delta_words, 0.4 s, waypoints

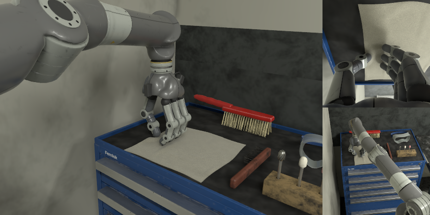R 10 336 765, 4 100 -2, 77 -5 -63, 25, tips 0 -25 175, 30 23 178, 0 23 178, -30 23 178. Camera 1321, 0 32 95, 100 -1 0

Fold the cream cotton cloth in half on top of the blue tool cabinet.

R right 5 down 2 near 4 tipaway 0 close 11t500505500i500493500m500493500r500493500
